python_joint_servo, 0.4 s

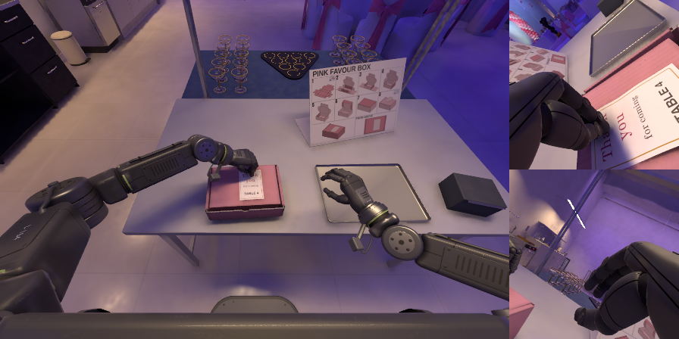R joints -4 77 -42 132 106 32 -44, 419 -194 960, 63 44 -64, 63 19 75, 21, tips 13 22 104, 18 56 105, 3 56 105, -10 56 102, -23 58 92. L joints 55 33 -75 87 89 -40 -37, 523 13 868, 6 -21 -98, -26 94 -21, 0, tips 12 -41 102, 18 -40 105, 4 -41 104, -10 -42 102, -23 -44 92. Torso joints 754. Base. Head 0 53. Camera 126 -1 1416, 60 0 -80, 0 -100 0
right.servo_j([-0.071, 1.348, -0.732, 2.306, 1.848, 0.566, -0.760])
right.gripper.move(0.021)
right.move_thumb(0.013, 0.022, 0.104)
right.move_index(0.018, 0.056, 0.105)
right.move_middle(0.003, 0.056, 0.105)
right.move_ring(-0.010, 0.056, 0.102)
right.move_little(-0.023, 0.058, 0.092)
left.servo_j([0.968, 0.576, -1.309, 1.515, 1.554, -0.694, -0.650])
left.gripper.move(0.000)
left.move_thumb(0.012, -0.041, 0.102)
left.move_index(0.018, -0.040, 0.105)
left.move_middle(0.004, -0.041, 0.104)
left.move_ring(-0.010, -0.042, 0.102)
left.move_little(-0.023, -0.044, 0.092)
torso.move(0.754)
base.move(0.000, 0.000, 0.000)
head.move(0.000, 0.924)

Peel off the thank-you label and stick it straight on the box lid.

right.servo_j([-0.073, 1.350, -0.732, 2.309, 1.847, 0.570, -0.761])
right.move_thumb(0.013, 0.022, 0.105)
right.move_index(0.018, 0.056, 0.106)
right.move_ring(-0.010, 0.055, 0.102)
right.move_little(-0.024, 0.057, 0.092)
left.servo_j([1.024, 0.580, -1.340, 1.572, 1.526, -0.793, -0.613])
left.move_thumb(0.017, -0.065, 0.087)
left.move_index(0.016, -0.024, 0.096)
left.move_middle(0.004, -0.033, 0.100)
left.move_ring(-0.010, -0.043, 0.102)
